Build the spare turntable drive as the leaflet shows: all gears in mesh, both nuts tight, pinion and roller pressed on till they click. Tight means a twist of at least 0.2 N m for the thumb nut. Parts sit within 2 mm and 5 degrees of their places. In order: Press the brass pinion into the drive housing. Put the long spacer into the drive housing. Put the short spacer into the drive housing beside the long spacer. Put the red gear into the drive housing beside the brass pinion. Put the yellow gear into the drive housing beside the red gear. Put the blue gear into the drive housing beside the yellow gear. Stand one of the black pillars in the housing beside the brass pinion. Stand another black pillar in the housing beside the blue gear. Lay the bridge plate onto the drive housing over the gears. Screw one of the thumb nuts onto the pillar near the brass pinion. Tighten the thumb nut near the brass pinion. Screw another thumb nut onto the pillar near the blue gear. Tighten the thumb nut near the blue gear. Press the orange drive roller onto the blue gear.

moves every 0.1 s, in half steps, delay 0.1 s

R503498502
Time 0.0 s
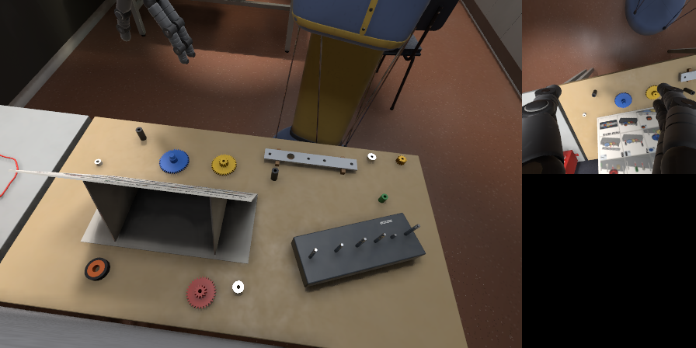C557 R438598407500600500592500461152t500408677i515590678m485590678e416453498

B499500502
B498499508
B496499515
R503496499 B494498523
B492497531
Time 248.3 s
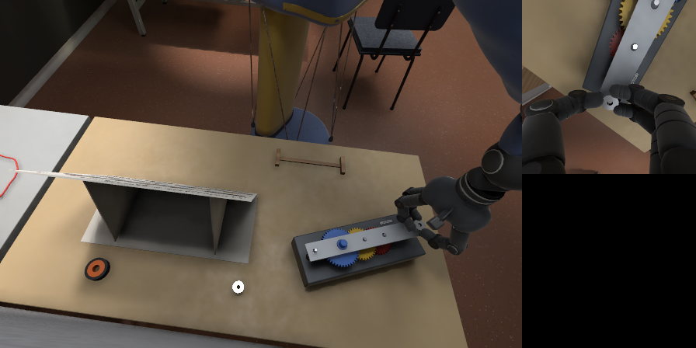C557 R595641307501600501446500584010t500481658i515509659m485517660e515489350

Ri500499500m500484491
hold
hold
R500496504498504499500t500513493i500498500m500482490
R500496504498508499500t500514492
R500496504500510500500
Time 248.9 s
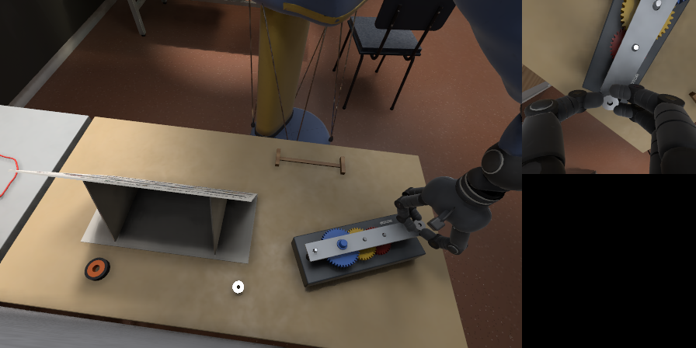C557 R595641307502600500446500584010t500481658i515509659m485517660e515490350

R501496503500510500500m500481490
R501496503500510500500
R500496504499510502500
R500496504499508502500
R501496503500506500500
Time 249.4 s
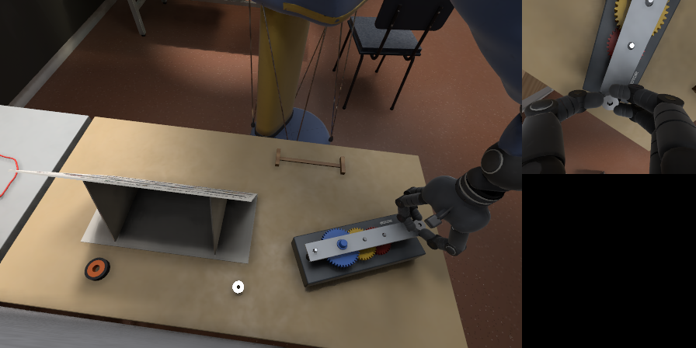C557 R595641307501600501452500588010t500481658i515509659m485517660e515490350

R501496503498506499500
R500496504498506499500
hold
R500496504500504500500
R500496504500506500500
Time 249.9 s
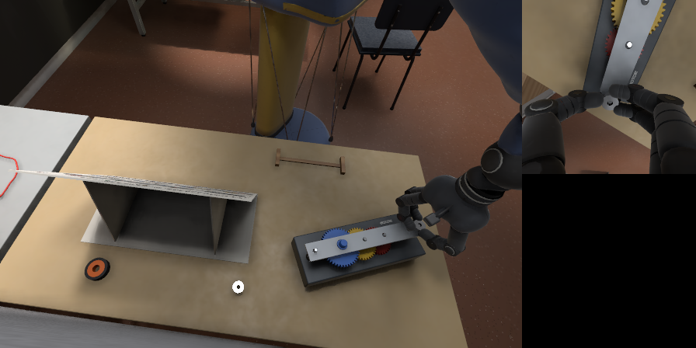C557 R595641307501600500454500589010t500481658i515509659m485517660e515490350

hold
R500496504500504500500
R500496504500504500500
hold
R500496504498504499500
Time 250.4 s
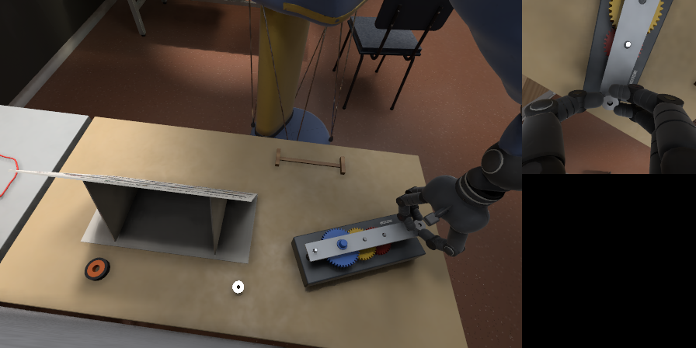C557 R595641307501600501456500590010t500481658i515509659m485517660e515490350

hold
Rm500481489
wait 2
Rt500507496i500499500m500489495
Rt500500501i500499500m500499500
Rt500498500i500502500m500501500
Rt500498500i500504500m500502500
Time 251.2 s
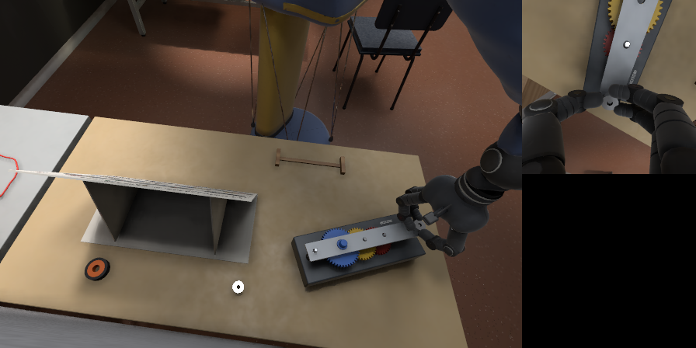C557 R595641307501600500457500590012t500479659i515508659m485519661e514491350

Rt500497499i500505500m500503500
Rt500493499i500513500m500507499
Rt500491501i500517500m500509500
Rt500495500i500516500m500505500
Rt500500501i500507500
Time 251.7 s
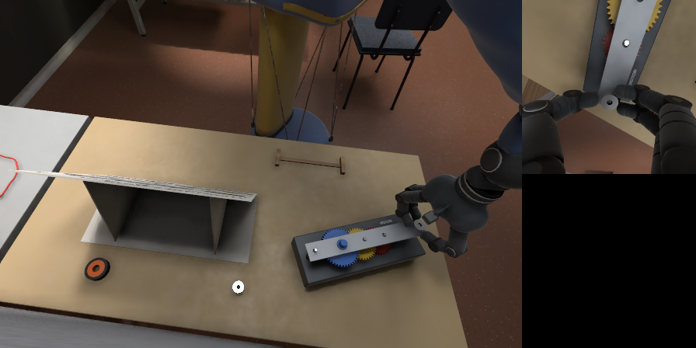C557 R595641307502600500458500591031t500471659i515523659m485526660e514491350

Rt500502500m500499500
Rt500502500i500498501
hold
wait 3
R501496503
R502494504
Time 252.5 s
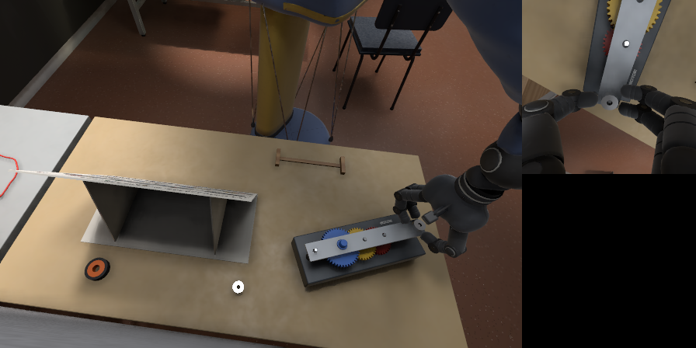C557 R595641307501600500458500591031t500472659i515526660m485526660e514491350

R502492504
R501486503
R500480504
R500474504
R499468502
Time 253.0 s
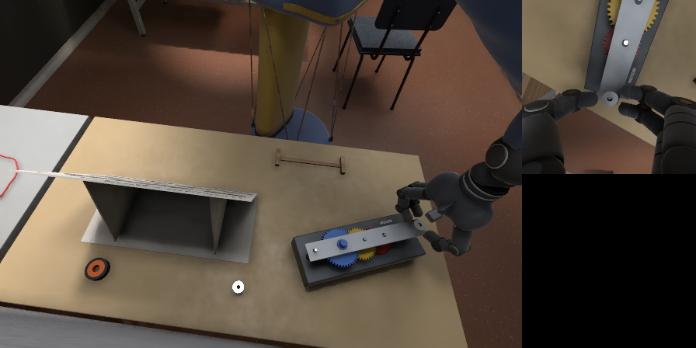C557 R596637307502600500458501591031t500472659i515526660m485526660e513489350

R499470502
hold
hold
hold
hold
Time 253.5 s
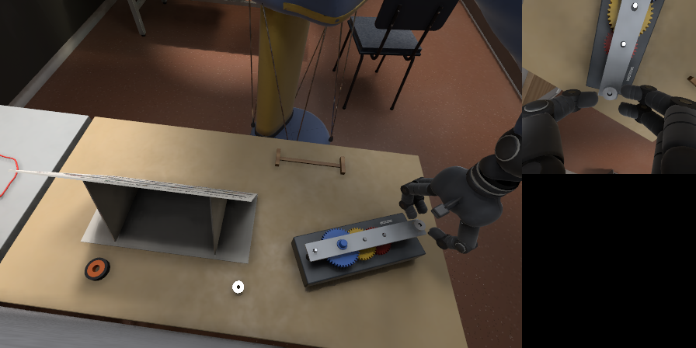C557 R596634307502600500458500591031t500472659i515526660m485526660e512487351

R495492501500496500500
R487486499500492500500
R479480497500486500500
R471478495500480500500
R462476489499476502500
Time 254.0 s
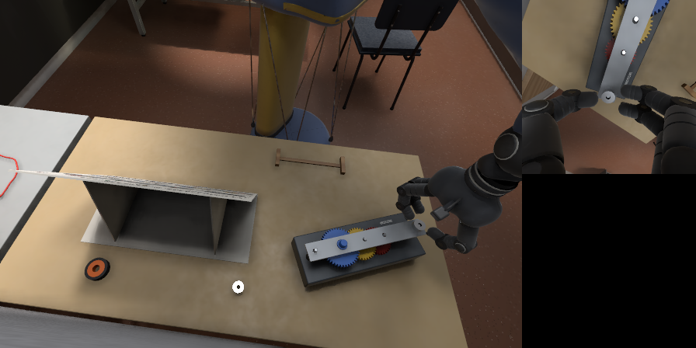C557 R591631306502600501449500586031t500472659i515526660m485526660e509486353

R452478486499472502500
R446480482500466500500
R441482477500464500500
R441488477499464502500
R442492476499464502500
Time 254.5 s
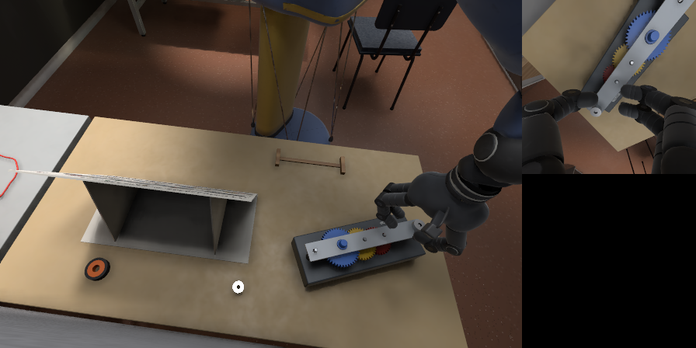C557 R577627300501600501425501566031t500472659i515526660m485526660e500482357

R442494476499464502500
R442496476499466502500
R445498475500466500500
R443500474500464500500
R442500473499464502500
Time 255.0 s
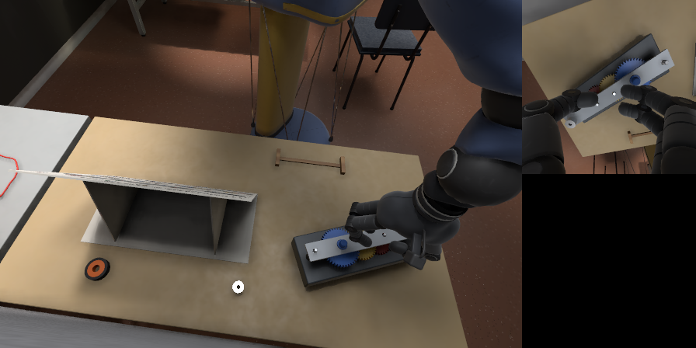C557 R560628291501600501406500534031t500472659i515526660m485526660e496480360

R443498474499464502500
R441498475499464502500
R441498475498464499500
R440498476498464499500
R440498476499464502500
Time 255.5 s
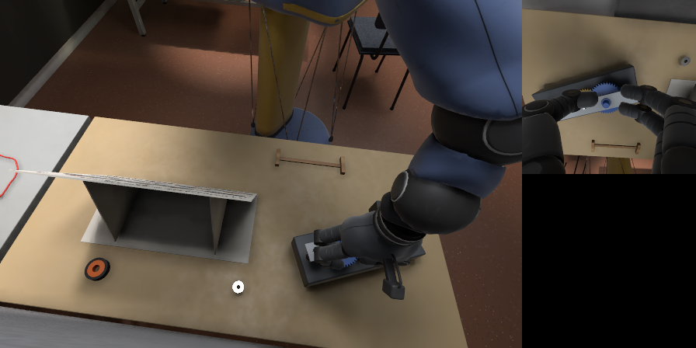C557 R543628283501600501400501500031t500472659i515526660m485526660e495476362

R440500476499464502500e503506495
R439504478499464502500
R437508484498466499500
R437510489498466499500
R437512493499464502500
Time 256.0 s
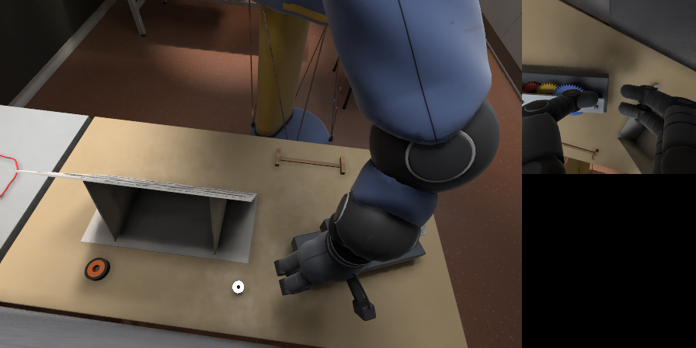C557 R528631278500600501405501470031t500472659i515526660m485526660e494475363

R438512496499464502500
R439516501500464500500
R437516505500466500500
R437518505497474501500
R439518506497484501500
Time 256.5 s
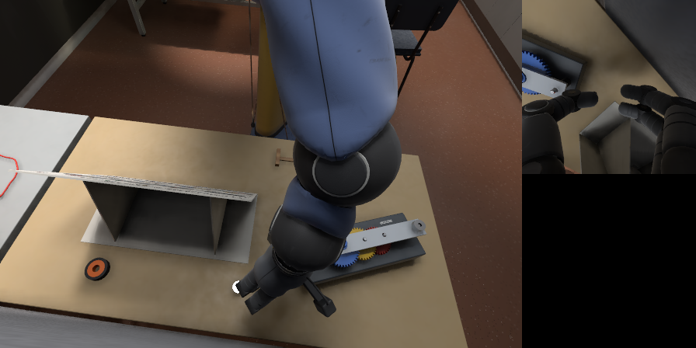C557 R510636278499600500420500441031t500472659i515526660m485526660e493475364

R440522507500492500500
R443526506500498500500
R450536506
R459542506
R469546505
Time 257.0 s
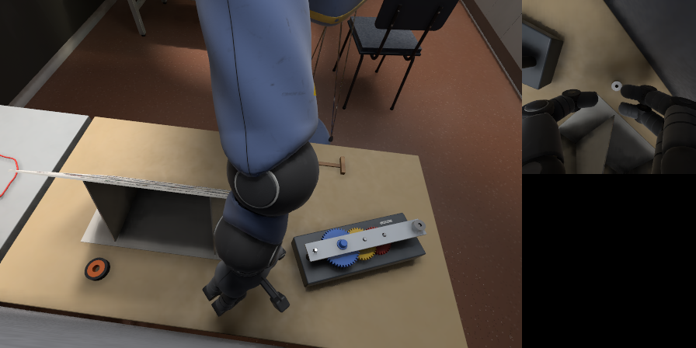C557 R497645279500600501421500439031t500472659i515526660m485526660e488481363

R481546505
R490542506
R496536507
R500524504
R501516503
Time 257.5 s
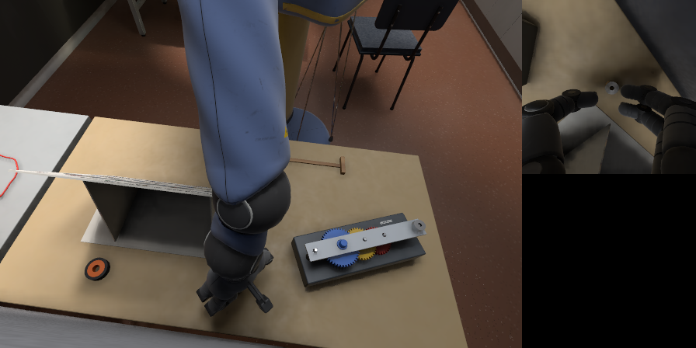C557 R494657279500600501421500439031t500472659i515526660m485526660e487489360

R499508502
hold
hold
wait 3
R501494503
hold
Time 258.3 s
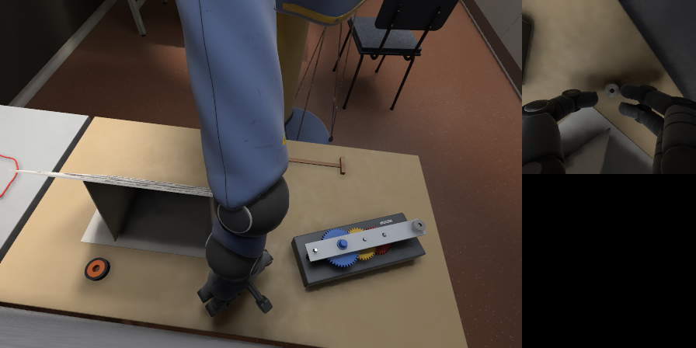C557 R494658279499600500421500439031t500472659i515526660m485526660e487490359

hold
hold
R499500502
R497504501
R496510500
R498512499
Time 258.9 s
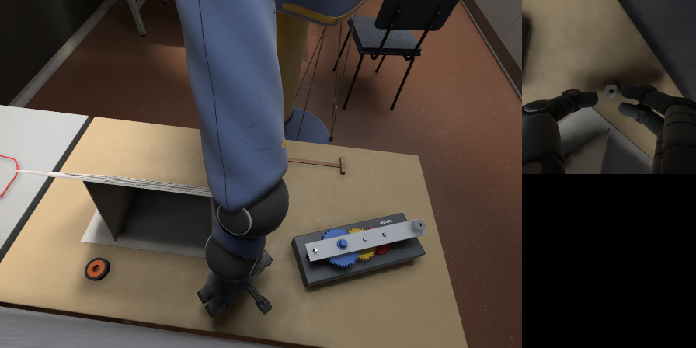C557 R494660278499600500421500439031t500472659i515526660m485526660e486491359

R500512500498500499500
R500512500
R499512502
R499510502
R499508502
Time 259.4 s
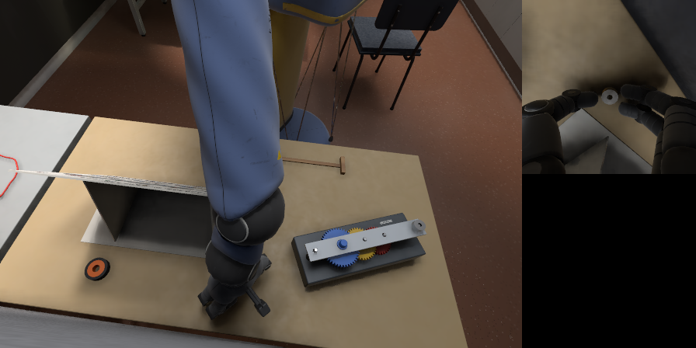C557 R494664278500600500421500439031t500472659i515526660m485526660e486495357

R501506503
hold
R500498504
hold
hold
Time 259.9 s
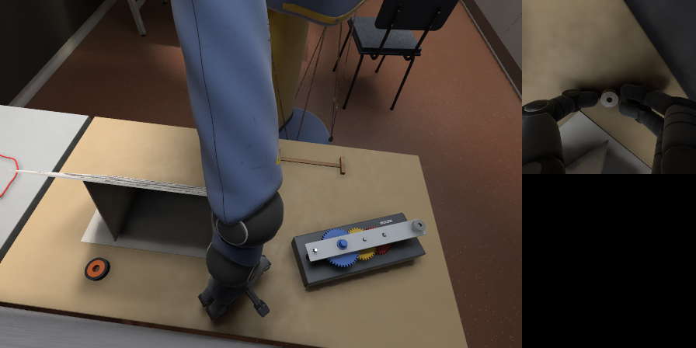C557 R494665278500600500421500439031t500472659i515526660m485526660e486496357

R502496501t500503500i500495500m500496500
R503496502t500504500m500495500
Rt500504500i500495500m500495500
Rt500504500i500494500m500495500
Ri500495500m500495500
Rt500503500i500494500m500495500
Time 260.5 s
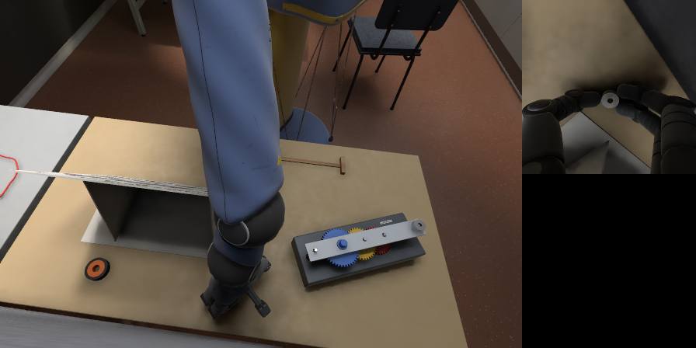C557 R494665278500600500421500439020t500477659i515519660m485520660e486496357

Rt500504500i500494500m500495500
Rt500499500i500500499m500495500
Rt500500499i500499499m500499499
Rt500502498i500497498m500499499
Rt500504497m500499498
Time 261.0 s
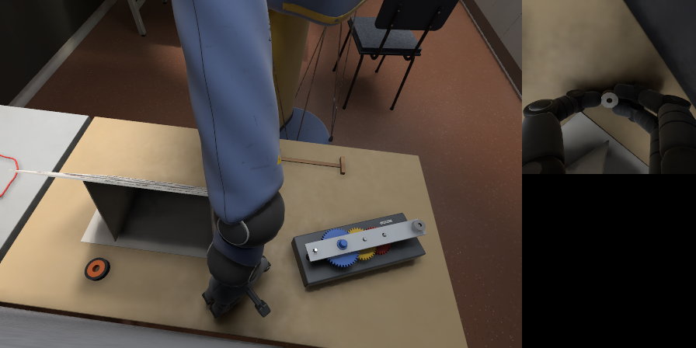C557 R494665278500600500421500439016t500477659i515517660m485516660e486496357

Rt500503499m500499499
Rt500504499i500497499m500498499
hold
hold
R501488503i500496499
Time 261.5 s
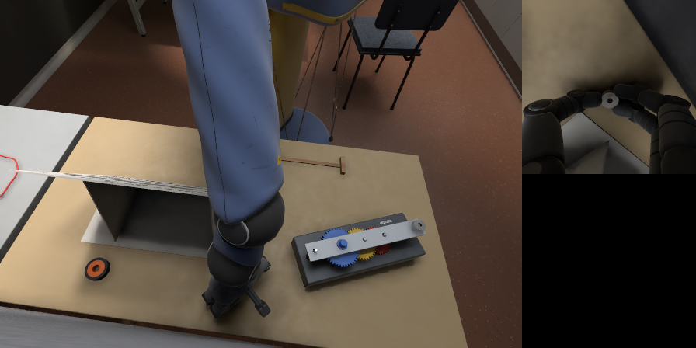C557 R494665278500600500421500439014t500479658i515516660m485516660e486496357

R501478503
R502466501i500496498m500497499e496498502
R502458501
R504450505
R510442506
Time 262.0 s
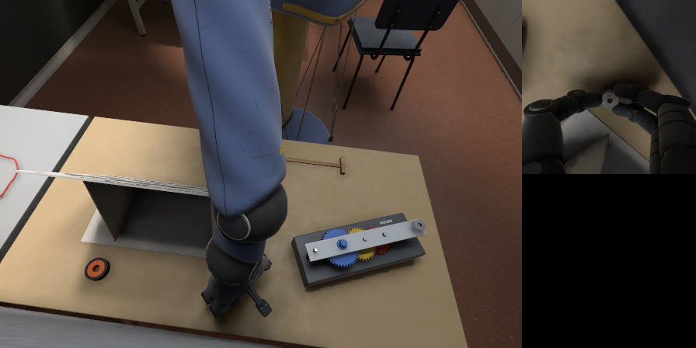C557 R495658277500600500421500439014t500479658i515516660m485515660e486490360

R518436506
R523434504i500496498
R530438508
R537440508t500504498
R543444506500494500500
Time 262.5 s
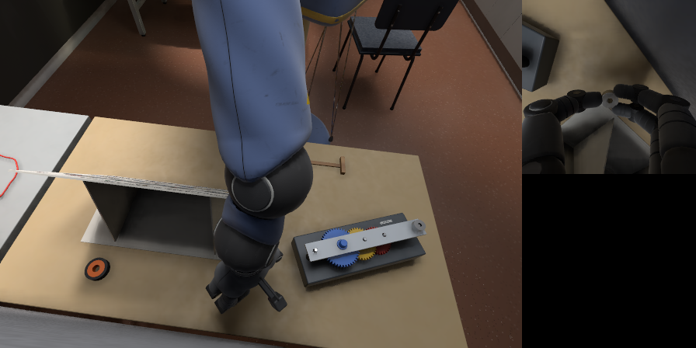C557 R502641279500600499421499439014t500479659i515516660m485515660e489477364

R548448505500488500500
R551452509503486499500
R554456515503486499500
R555462521500486500500
R556468528500486500500
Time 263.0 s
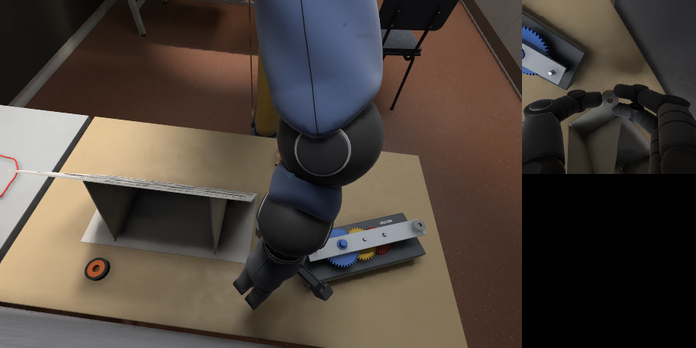C557 R514630281500600500428500431014t500479658i515516660m485515660e497467367

R555478537500486500500
R552490542501486498500
R550502541501488498500e505504496
R543512537501488498500
R531520530501492498500
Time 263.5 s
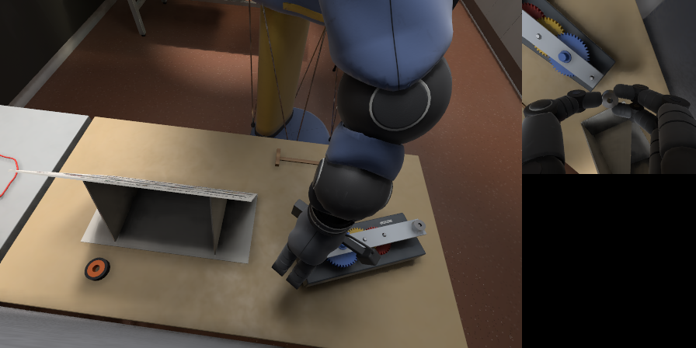C557 R529628290500600500437500422014t500479658i515516660m485515660e501463368

R522524522500496500500
R513522514
R508516510
R503506506
hold
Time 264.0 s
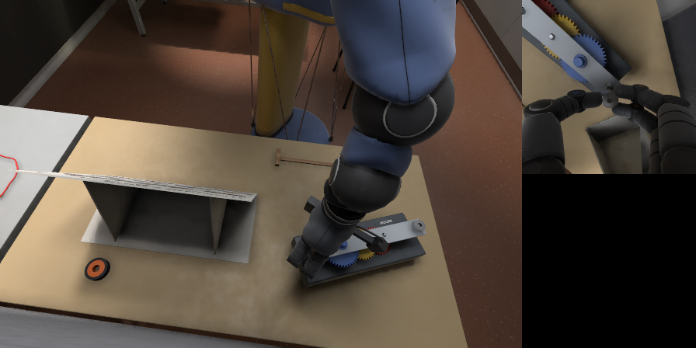C557 R534634294500600500439500420014t500479658i515516660m485515660e502465366

R500496504
hold
hold
R502498501
R503500502498500499500
R506504501
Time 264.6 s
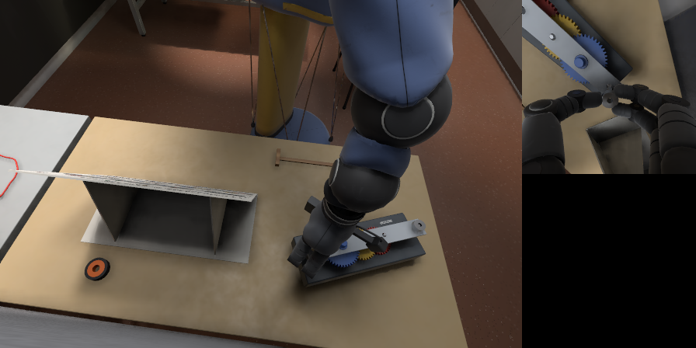C557 R534635294500600500439500420014t500479658i515516660m485515660e501466366

R507504500
R504504500
R502506501
R501504503
R501502503
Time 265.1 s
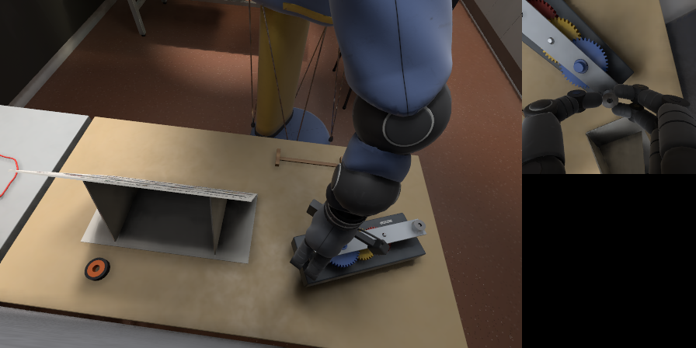C557 R535637293500600500439500420014t500479658i515516660m485515660e502468364

hold
hold
R499496502
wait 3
R501496503497500501500
hold
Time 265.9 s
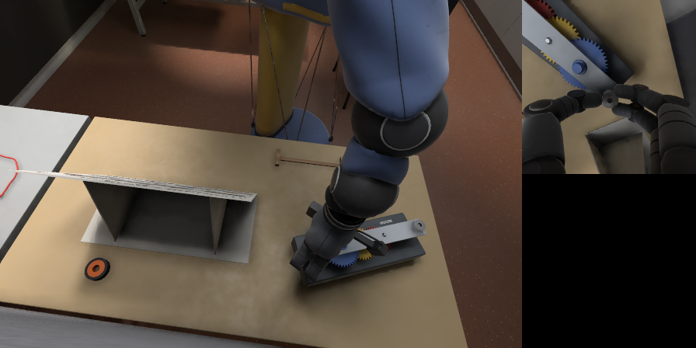C557 R535638293500600499439499420014t500479658i515516660m485515660e502468364

hold
R499498502
R499500502
R500500504
R500500504
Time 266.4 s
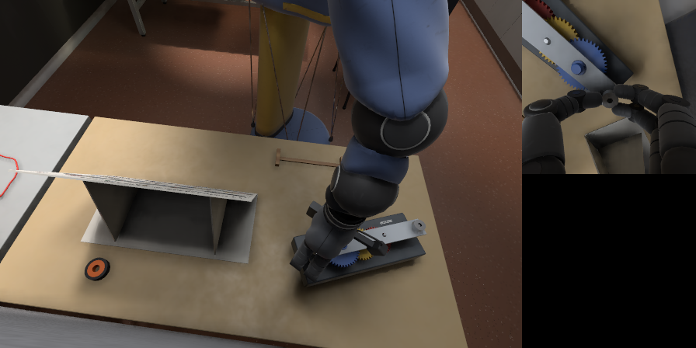C557 R535638293500600498439499420014t500479658i515516660m485515660e502468364

hold
R501498503
R501500503
hold
R500500504
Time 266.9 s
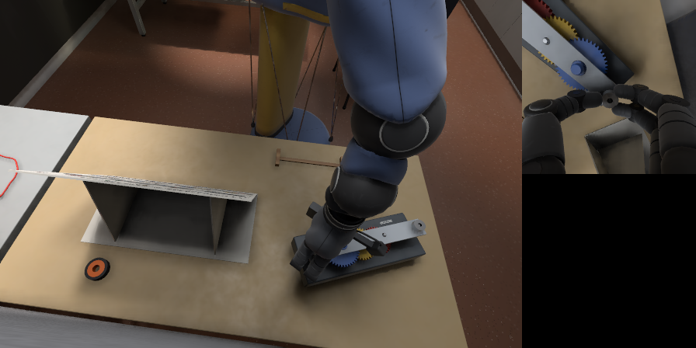C557 R535639293500600498439499420014t500479658i515516660m485515660e502469364

hold
R500498504
R500494504
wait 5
R501496503500516500500
R501496503500534500500
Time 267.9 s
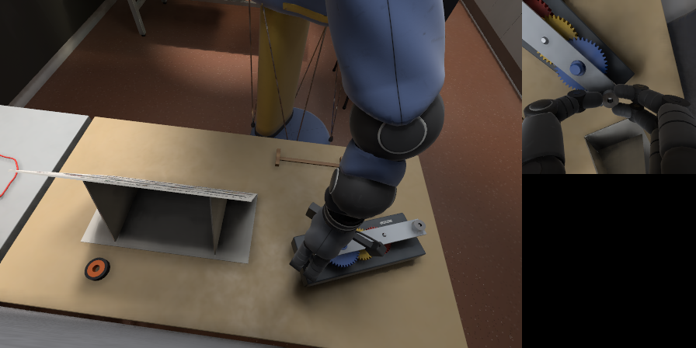C557 R535640293500600498438499421014t500480658i515516660m485516660e501470363

R501496503500554500500
R501496503499572502500
R499496502499586502500
R499496502498594499500
R499498502498596499500
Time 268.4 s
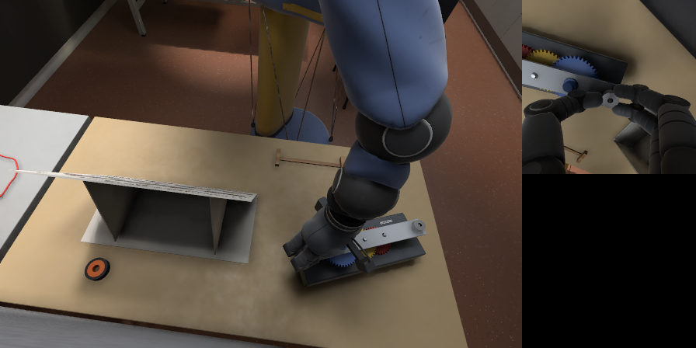C557 R535640293499600499404498472013t500480658i515516660m485516660e491477364

R499496502500596500500
R501496503500596500500
R502496501499596502500
R499496502499596502500
R499496502500598500500
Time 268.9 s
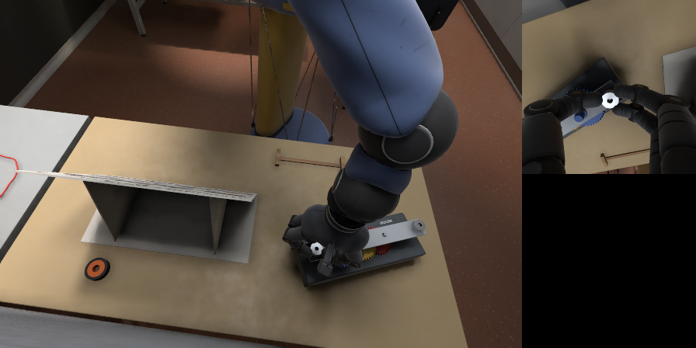C557 R535640292498600500425499566013t500480658i515515660m485515660e480488363

R499496502500598500500
R499498502500596500500
R499496502500596500500
R499496502500596500500
R499498502500596500500
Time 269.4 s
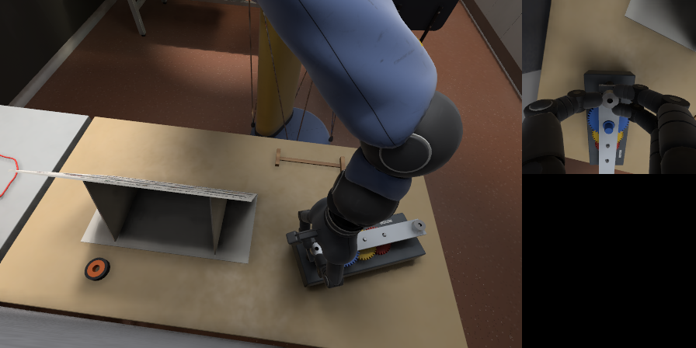C557 R535640292499600501497499600013t500480658i515515660m485515660e471500364

R498496503500596500500
R498496503502596501500
R498498503502596501500
R498496503499596502500
R498496503499598502500
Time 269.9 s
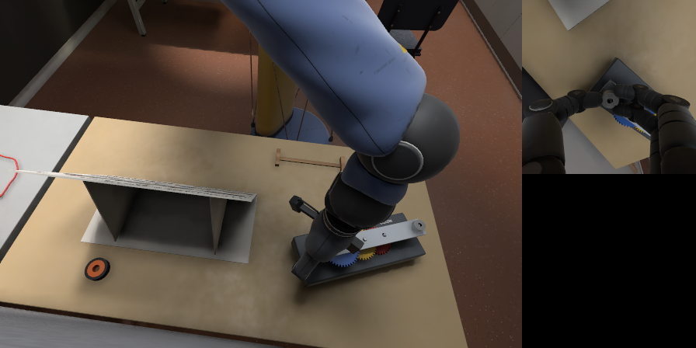C557 R535640292501600502577498564013t500480658i515515660m485516660e466509364

R500496504500598500500
R498496503500596500500
R498496503500596500500
R500496504500596500500
R500496504500596500500
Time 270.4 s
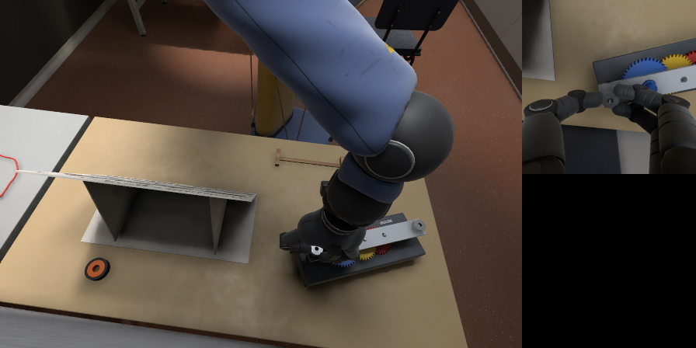C557 R535640292501600500595499469013t500480658i515515660m485515660e462514365

R500496504500596500500
R500496504500596500500
R500496504500596500500
R501496503500590500500
R501496503500578500500
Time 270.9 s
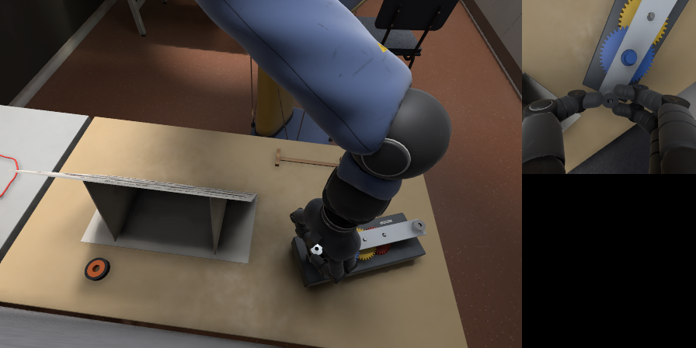C557 R535640293501600499543499410013t500480658i515515660m485516660e461517366

R500498504500560500500
R500498504500544500500
R501496503500524500500
hold
hold
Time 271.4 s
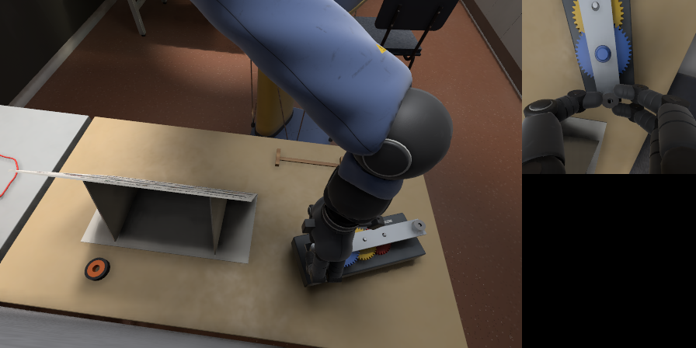C557 R535640293501600499502499400013t500480658i515515660m485515660e460518366

R498496503498500499500t500502500
Rt500501500i500499500m500499500
Rt500499500i500501500m500501500
Rt500498500i500502500m500502500
R501498503t500496500i500503500m500504500
Rt500495500i500504500m500505500
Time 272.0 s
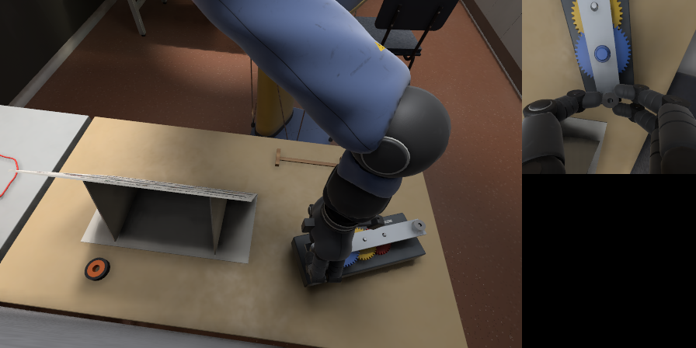C557 R535640293501600498502498400018t500477659i515517661m485517660e460518366

Ri500508500m500507500
Rt500499500i500506500m500505500
hold
hold
hold
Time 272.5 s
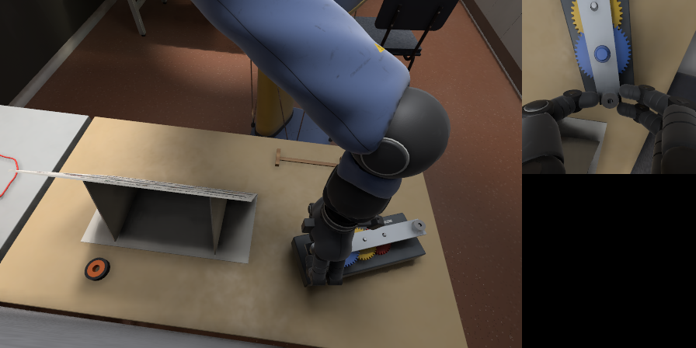C557 R535640293501600498502498400027t500475659i515524661m485524660e460518366

hold
R498496503499498502500
R498496503499486502500
R501496503500468500500
R501494503500448500500
R499494502500432500500
R499494502500416500500
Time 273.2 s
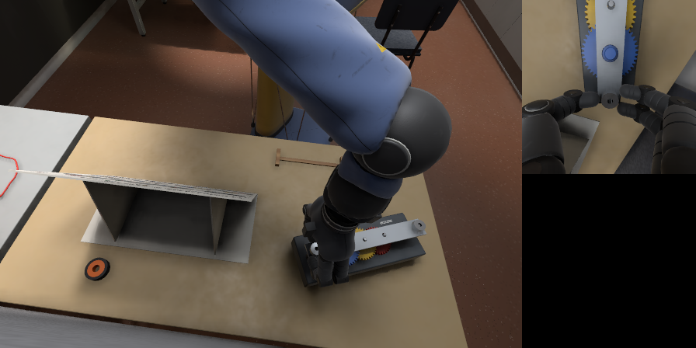C557 R535640293501600499531498405027t500475659i515524661m485524660e461517366

R498496503500408500500
R499494502499404502500
R499494502499402502500e510492494
R499496502500402500500
R499496502500402500500
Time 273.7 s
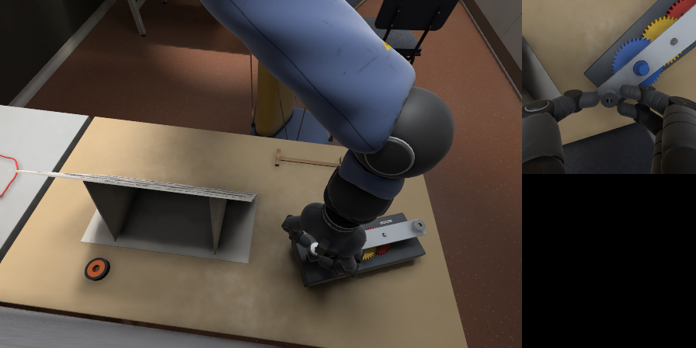C557 R535640292501600500596499472027t500475659i515524661m485524660e463513365

R499496502500402500500
R499494502499402502500
R499494502499404502500
R501496503500404500500
R501498503500402500500e517480494
